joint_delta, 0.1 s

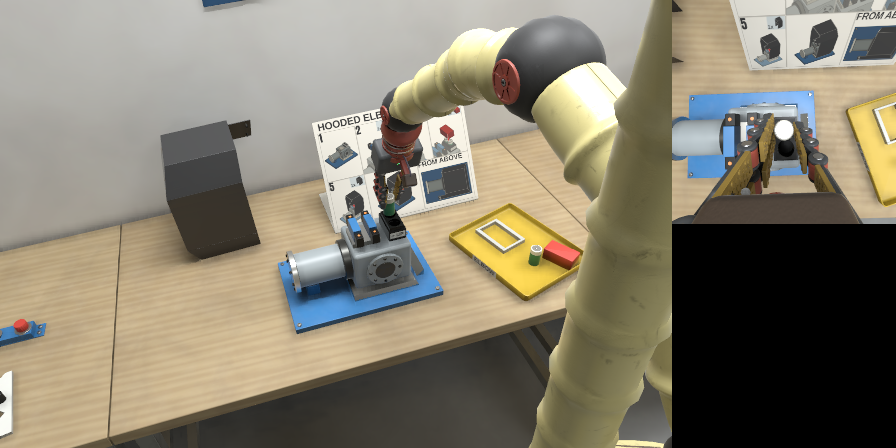R joints -25 35 26 66 -3 33 6, 760 340 232, 33 13 -94, 36 -93 0, 25. Torso joints 379. Base. Camera -212 300 969, 76 13 -64, 10 -99 -9

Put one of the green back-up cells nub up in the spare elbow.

R499504500498494501505491 B500500500
